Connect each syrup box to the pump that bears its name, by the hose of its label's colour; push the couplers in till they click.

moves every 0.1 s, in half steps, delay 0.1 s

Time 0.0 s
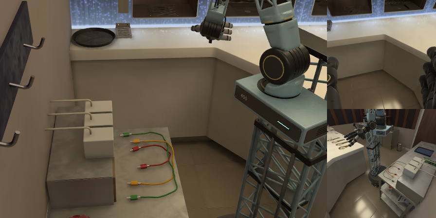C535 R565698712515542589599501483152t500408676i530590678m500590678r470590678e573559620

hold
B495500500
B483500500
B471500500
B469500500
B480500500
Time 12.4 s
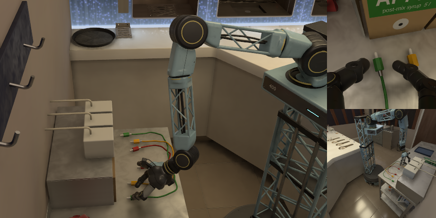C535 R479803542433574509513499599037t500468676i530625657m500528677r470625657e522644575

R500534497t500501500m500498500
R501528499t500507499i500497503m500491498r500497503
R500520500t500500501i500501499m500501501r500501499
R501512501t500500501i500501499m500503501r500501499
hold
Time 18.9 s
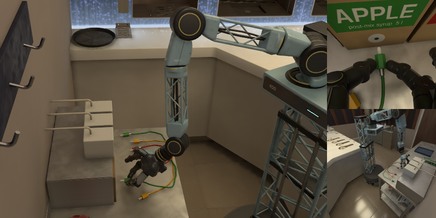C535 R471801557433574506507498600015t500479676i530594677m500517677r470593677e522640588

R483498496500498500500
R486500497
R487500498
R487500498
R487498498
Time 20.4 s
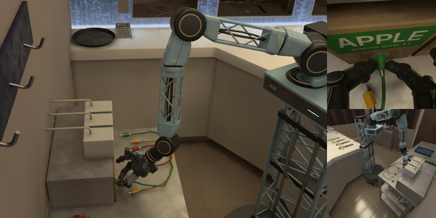C535 R462801556434575506506498600013t500481675i530595676m500518677r470594676e522640586

R483500499t500523489
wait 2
R489500500
R493500501
R499500501
R501500501
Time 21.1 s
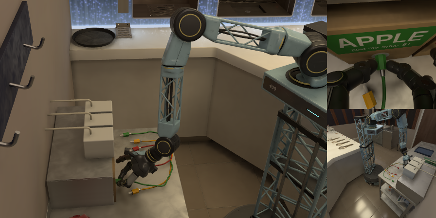C535 R462801556433574506506498600013t500481675i530595676m500518677r470594676e522640586

R503500500500500500500
hold
Rt500518492i500498501m500471486r500499500
Rt500513495i500496502m500479491r500496502
Rt500510496i500497501m500484494r500497501
Rt500505498i500499500m500492497r500499500
Rt500501500i500503499m500499500r500502499
Rt500500499i500503499m500499500
Rm500500499
Rt500500499m500500499
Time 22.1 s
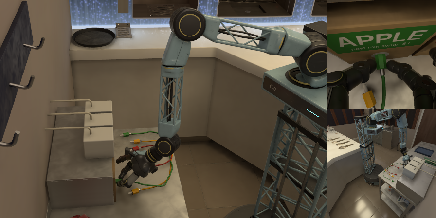C535 R462800556433574506506498600018t500479675i530594676m500520678r470593677e522640587

Rt500499500
Rt500495500i500502499m500504500r500503499
Rt500490500i500516492m500509500r500515492
Rt500492501i500520489r500520489
Ri500519488m500505501r500522486
Ri500514489r500516488
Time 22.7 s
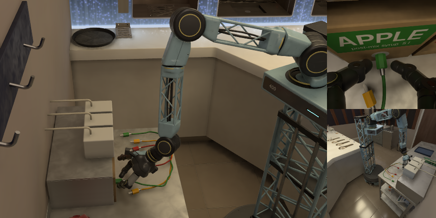C535 R462801556433574506506498600034t500470675i530610668m500528677r470610668e522640587

Ri500511492r500510492
Ri500507494r500506495
Ri500504497
hold
Rr500501499
hold
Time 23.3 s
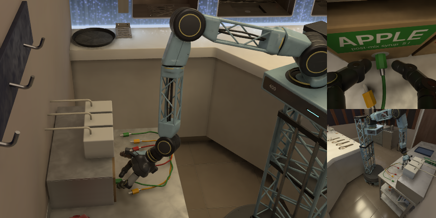C535 R462801556433574506506498600036t500470676i530625657m500529678r470624657e522640587

R501498501t500498500m500501500
R511486500t500497500m500502500
R527470500t500497500
R542450502500498500500m500502500
R552440512500496500500
R548446543500492500500
R539462578500490500500
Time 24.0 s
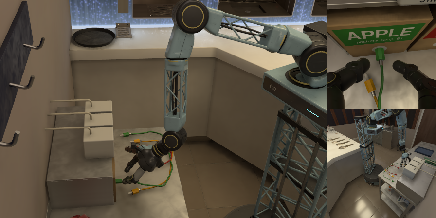C535 R471790557433574504504498600042t500466676i530625657m500532678r470624657e525628591

R522482607499490501500
R509496619497488500500
R502506623497488500500
R502506623499488499500
R502506623499488501500
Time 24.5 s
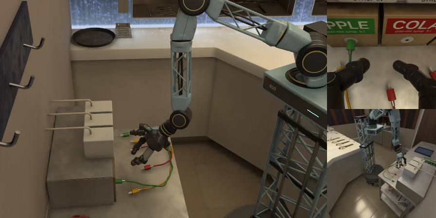C535 R475788584433574497494498600042t500466676i530625657m500532678r470624657e529625618

R502506623499488501500
R502510620497488500500
R502514612499488499500
R503528592499490499500
R501540569499492501500
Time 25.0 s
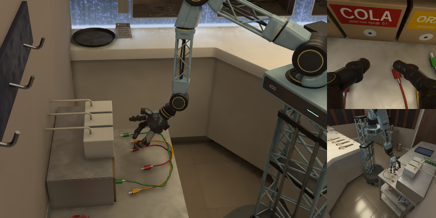C535 R476790610434574491485499599042t500466676i530625657m500532678r470624657e537626641

R500548541
R499546520
R500528503500500500500
R501512499
hold
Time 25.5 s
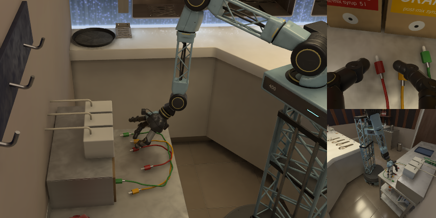C535 R476800620434574488481500598042t500466676i530625657m500532678r470624657e539637653

hold
hold
R504512499t500504500m500496500
R507528499501498499500t500505500m500494500
R507540499500498497500t500501500m500499500
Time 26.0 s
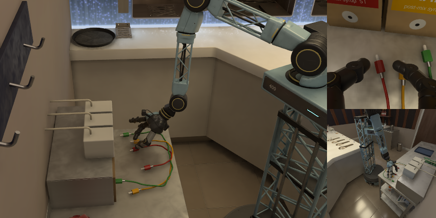C535 R477801620434574488481500598039t500468676i530625657m500530678r470624657e539637653

R503538497t500506499i500499501m500491498r500498502
R504532499t500501500i500500499m500498500r500501500
R501524499t500503499i500499500m500495499r500500501
R500514500t500500501i500502498m500502500r500500499
Rm500502500r500498501
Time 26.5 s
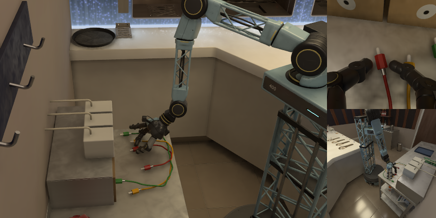C535 R478809620435575488480499598028t500472675i530620661m500524677r470627655e537645653

Ri500505496r500497502
Rt500502500m500499501r500497503
Rt500505500m500496501r500498503
Rt500506499
Rt500506500m500494500
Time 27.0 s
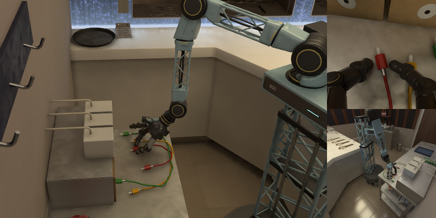C535 R478809620435575488480498598026t500474676i530625657m500523678r470627654e536645652

Rt500505500m500494500
Rt500505500m500494500
Rt500505498i500499501m500492497
Rt500515494i500496503m500477490r500494505
Rt500524489i500493506m500464481r500492507
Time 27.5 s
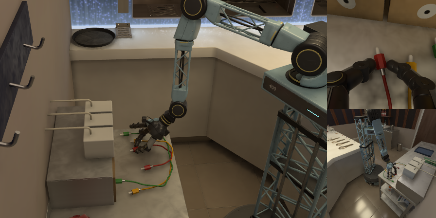C535 R478809620435575489480498598017t500478676i530624657m500518678r470627655e536645651

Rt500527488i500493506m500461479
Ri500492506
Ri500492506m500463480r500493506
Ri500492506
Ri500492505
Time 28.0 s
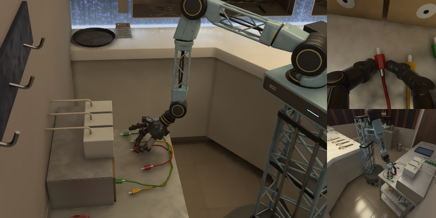C535 R478809620435575489480497598014t500480676i530613667m500517678r470625656e536645651

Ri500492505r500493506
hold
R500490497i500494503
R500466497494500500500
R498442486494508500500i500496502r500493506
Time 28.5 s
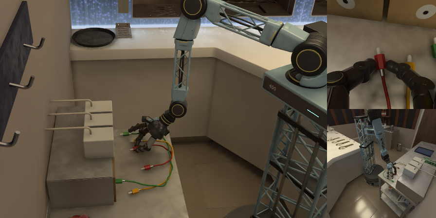C535 R478808620435575489480497598014t500480676i530602673m500517678r470622659e536644651

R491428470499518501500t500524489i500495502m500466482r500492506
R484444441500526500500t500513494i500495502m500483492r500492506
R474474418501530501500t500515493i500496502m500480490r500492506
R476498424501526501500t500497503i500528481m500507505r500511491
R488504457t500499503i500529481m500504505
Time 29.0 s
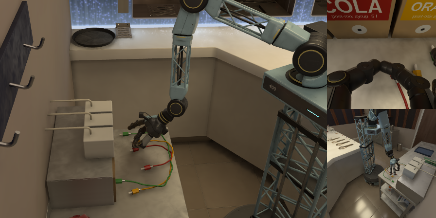C535 R473796607433574501500499600000t500487674i530603672m500506674r470614666e531633633

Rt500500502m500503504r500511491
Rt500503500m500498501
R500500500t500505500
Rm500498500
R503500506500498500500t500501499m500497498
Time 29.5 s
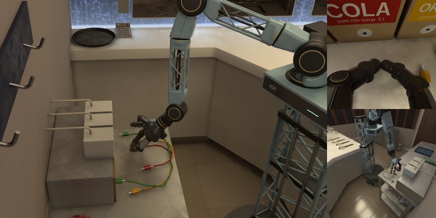C535 R473796605433574503502498600000t500488676i530625657m500508678r470625657e530633630

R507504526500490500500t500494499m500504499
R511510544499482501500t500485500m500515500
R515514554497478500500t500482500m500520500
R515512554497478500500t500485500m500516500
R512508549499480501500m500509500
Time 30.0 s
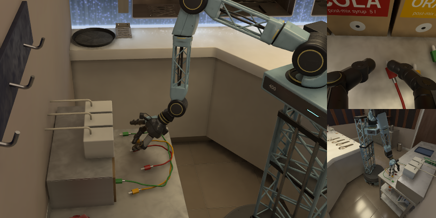C535 R475799613433574495490499600026t500474676i530625657m500524678r470625657e533635640

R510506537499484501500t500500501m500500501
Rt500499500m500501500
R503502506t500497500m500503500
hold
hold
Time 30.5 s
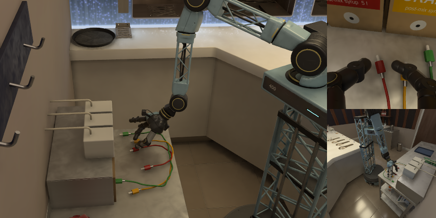C535 R477800619434574488481499598038t500468676i530625657m500530678r470625657e539637652

hold
hold
hold
R501514499500498494500t500503500m500497500
R503528497502498490500m500496499
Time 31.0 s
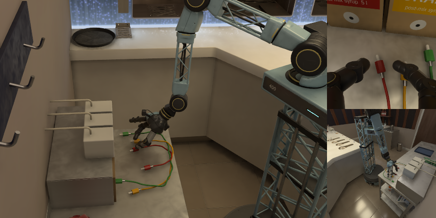C535 R477800619434574488482499598041t500466676i530625657m500531678r470625657e539637652

R503538497503498489500t500508498i500497503m500488497r500496503
R503538497502498490500t500502500i500500499m500498500r500499500
R501532499t500505499i500499501m500494499r500499501
R500524500t500499501i500502498m500504502r500503498
R500514500m500504501
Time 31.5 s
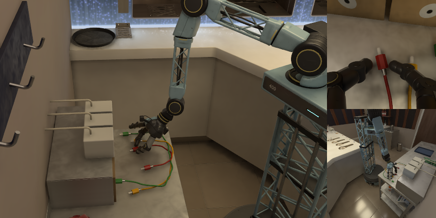C535 R477809619440579488480500598027t500472675i530624657m500523677r470624657e536642650

Rm500504501
R501504501t500501500m500498500
Rt500504500m500495500
Rm500495500
Rt500504500m500495500
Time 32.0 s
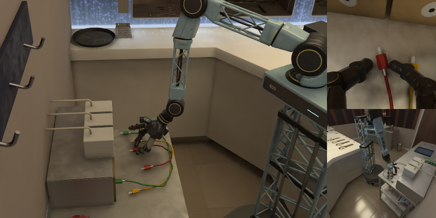C535 R477809619440579488479499598026t500474676i530621660m500523678r470627655e536643649

Rt500504500m500495500
Rt500504500m500495500
Rt500504500m500495500
Rt500501500m500499500
Rt500510497i500501499m500485494r500496503
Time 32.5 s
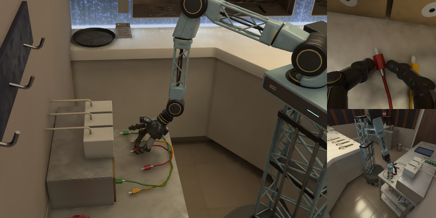C535 R477809619440579488479499598019t500476676i530621660m500518679r470627655e536643649

Rt500520492i500498502m500471486r500493506
Rt500527488i500494505m500463479r500492507
Ri500492506m500465481r500493506
Ri500492506r500493506
Rt500525489i500494504r500493506
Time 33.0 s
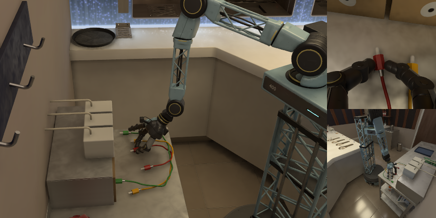C535 R477809619440579489480498598014t500477675i530613667m500515677r470625656e535642649

Ri500494504r500493506
Ri500494504
Ri500494504
R500490500
R500470500
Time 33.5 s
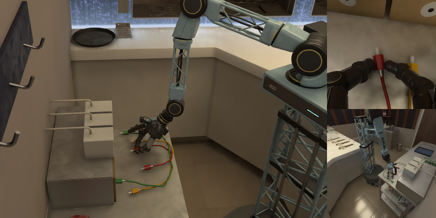C535 R477809619440579489480498598014t500477675i530605672m500515677r470625656e535642649

R496446490497508500500i500500499r500493506
R495430480499518501500t500522491i500500499m500470485r500492506
R484442450501526501500t500516494i500497501m500478490r500492506
R475470423501530501500t500517493i500494503m500477489r500492506
R468496410501532501500t500520492i500493503m500472486r500492505
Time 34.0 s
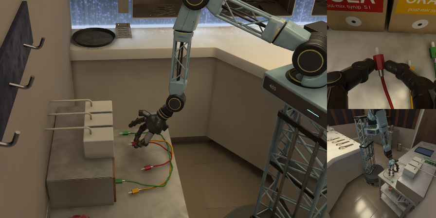C535 R476797613438579496492499600014t500477675i530602673m500515677r470613667e535631641

R468508418501530501500t500523491m500469484r500492505e457508371
R470516438503522500500t500525489i500496502m500465481r500492505
R469524458503512500500i500498501r500492504
R477522478t500522490i500498501m500469484
R489512491500502500500t500520492m500473487r500496502
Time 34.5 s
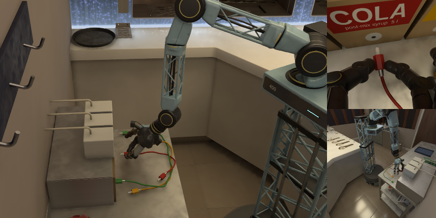C535 R467800598438578508510498599014t500477675i530595676m500515677r470600674e526633615

Rt500522491m500470485r500496502
Rt500516494i500498501m500478490r500495502
Rt500511496m500485494
Ri500499500
Ri500501500m500484494
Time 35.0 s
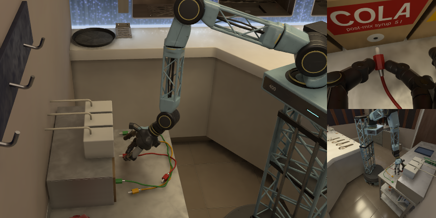C535 R467801597438578508511499599015t500477676i530593677m500515677r470593677e525635614

hold
hold
hold
hold
hold
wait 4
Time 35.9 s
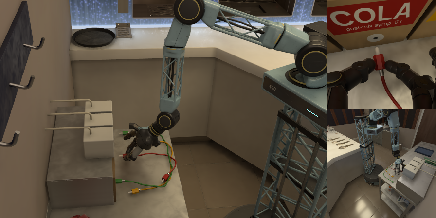C535 R467801597438578508511499599015t500477676i530594677m500516677r470593677e525635614

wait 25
Ri500500499m500483492r500501499
hold
hold
hold
hold
hold
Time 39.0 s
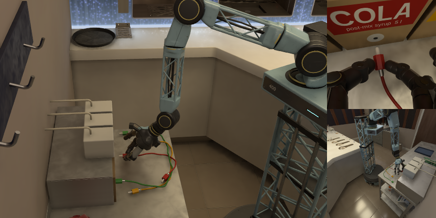C535 R467801597438578508511499599015t500477676i530594676m500515677r470594676e525635614

hold
hold
hold
hold
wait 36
R493498501
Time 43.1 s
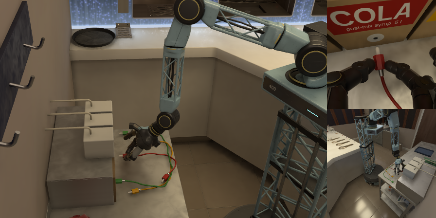C535 R467801597438578508511499599015t500477676i530594676m500515677r470594676e525635614

R486498499500498497500
R480498499
R482498498502496496500
R485500498
R487500498
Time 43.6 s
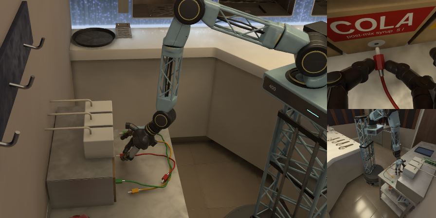C535 R463800597439579507509498600015t500477676i530594676m500515677r470594676e525634613

R489500500
R487498501
R487498498
R486500497
R485500498
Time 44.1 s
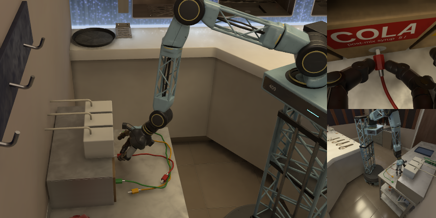C535 R460800597440580507509498600015t500477676i530594676m500515676r470594676e525634611

R482500498t500514495i500501500m500480492
R480500496t500517494m500476490
R480500496t500519493m500473488
R476498498t500521492m500469485
R475500499t500523490m500466482
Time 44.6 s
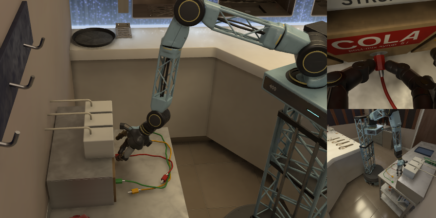C535 R457800596440580507509498600014t500478675i530595676m500515676r470594676e524635610

R477500499t500524490m500464481
Rt500524490m500465482
hold
hold
R489500500
R493500501
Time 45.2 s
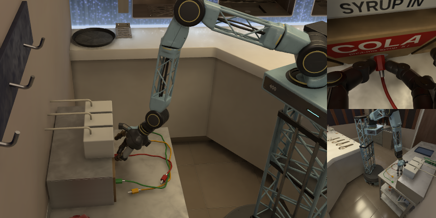C535 R457800596440580507508498600013t500479675i530595676m500515676r470594676e524635609

R497500500
R501500501
hold
hold
Rt500519492m500473487
Rt500506498m500490497
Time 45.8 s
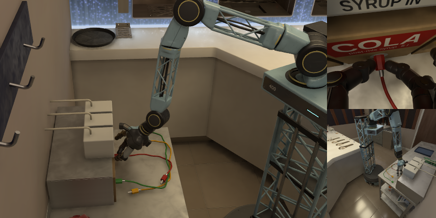C535 R457800596440579507508498600014t500478675i530595676m500515677r470594676e524635610

Rt500499500m500500501
Rm500501500
hold
Rt500499500m500500499
Rt500497500i500502499m500503500r500502499
Rt500493500i500511494m500509500r500511495
Rt500491500i500519489m500511501r500516491
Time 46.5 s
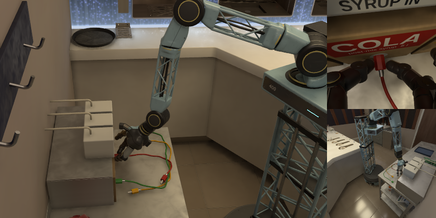C535 R457800596440579507509498600021t500474676i530596676m500519677r470595675e524635610

Rt500491500i500520488m500508501r500520488
Rt500492500i500517489r500518488
Rt500494500i500511492r500513490
Ri500506495r500508494
Rt500496501i500503497
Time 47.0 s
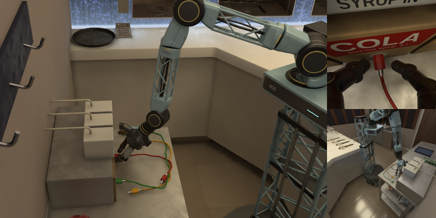C535 R457801596440580507509497600039t500466675i530623659m500528678r470623658e524635610

hold
Rt500497501i500503497
Rt500498501i500505496
hold
R504494499t500495501i500503497m500503500
R514482498
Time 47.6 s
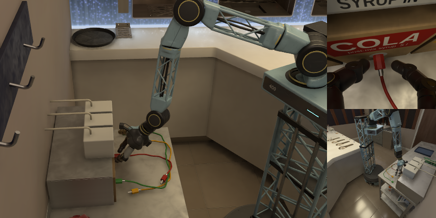C535 R457800596440580507509498600039t500466675i530624657m500528678r470624657e524635610

R527466497
R540454499t500502500r500500499
R549446509499502501500t500504500
R557446526499506501500r500502498
R549460553499508501500
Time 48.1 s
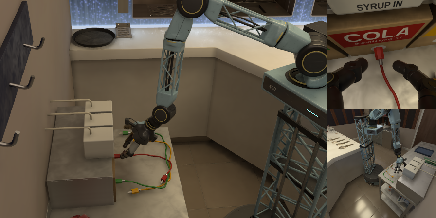C535 R466791597439579507509498600043t500464676i530625657m500531678r470621661e529623614

R535484579500506503500
R521504600500506503500
R517510607499506501500
R517510601499508501500
R519512594500506503500
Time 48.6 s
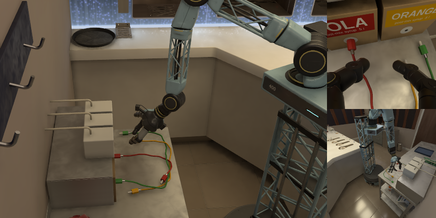C535 R473788616438578510515499599042t500466676i530625657m500531678r470623658e533621628

R515524578500506503500
R510538558
R506548533499504501500
R504546513
R501534504
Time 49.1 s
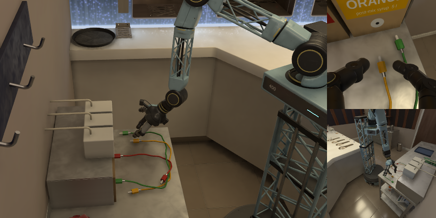C535 R477796634438577513519500598042t500466676i530625657m500531678r470623658e536631643

R501516501
hold
R501500499
hold
R500504500t500502500m500498500r500502498
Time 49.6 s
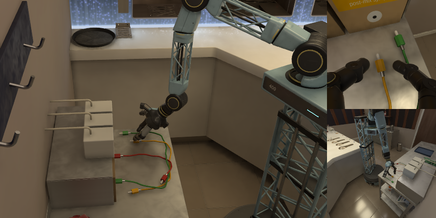C535 R477799634438577513520500598042t500466676i530625657m500531678r470623658e535633643

R501514501t500503499i500499501m500497499r500501499
R503528500501498499500t500507498i500495504m500490497r500499501
R503538500500496497500t500501500i500500501m500499500r500502498
R500538500t500504499i500499501m500495499r500501499e491534502
R503534500t500499501i500503498m500503502r500503497e492530500
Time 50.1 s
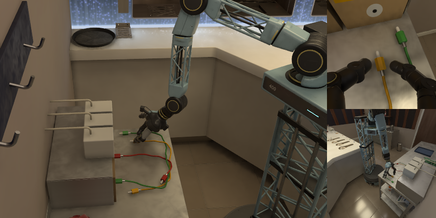C535 R477804634438578512518499598032t500470675i530622659m500525676r470622660e534637644

R503524500
R501514499r500504496
Rr500503497
Rm500501500
Rt500501500m500498500
